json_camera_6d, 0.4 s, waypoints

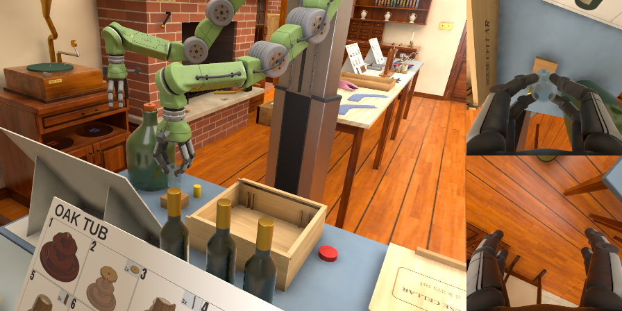R -462 -223 1436, -6 92 40, 11 40 -91, 126, tips 18 -74 147, 18 74 147, -18 74 147, -18 -74 147. L -168 37 1011, -6 91 41, -95 -17 24, 16, tips 19 15 146, 18 -17 145, -18 -17 146, -18 16 146. Base. Camera 1336, 6 -91 -40
{"right": {"position": [-0.462, -0.223, 1.436], "rotation": [0.993, 0.010, 0.121, 0.107, 0.402, -0.909], "gripper": 0.126, "thumb": [0.018, -0.074, 0.147], "index": [0.018, 0.074, 0.147], "middle": [-0.018, 0.074, 0.147], "ring": [-0.018, -0.074, 0.147]}, "left": {"position": [-0.168, 0.037, 1.011], "rotation": [-0.294, 0.375, -0.879, -0.954, -0.174, 0.244], "gripper": 0.016, "thumb": [0.019, 0.015, 0.146], "index": [0.018, -0.017, 0.145], "middle": [-0.018, -0.017, 0.146], "ring": [-0.018, 0.016, 0.146]}, "base": [0.000, 0.000, 0.000]}

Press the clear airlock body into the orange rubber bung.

{"right": {"position": [-0.461, -0.224, 1.435], "rotation": [0.992, 0.010, 0.125, 0.110, 0.404, -0.908], "gripper": 0.126, "thumb": [0.018, -0.074, 0.147], "index": [0.018, 0.074, 0.147], "middle": [-0.018, 0.074, 0.147], "ring": [-0.018, -0.074, 0.147]}, "left": {"position": [-0.177, -0.041, 0.996], "rotation": [-0.288, 0.379, -0.880, -0.956, -0.167, 0.241], "gripper": 0.000, "thumb": [0.018, -0.011, 0.132], "index": [0.018, 0.018, 0.125], "middle": [-0.018, 0.020, 0.124], "ring": [-0.018, -0.020, 0.124]}, "base": [0.000, 0.000, 0.000]}
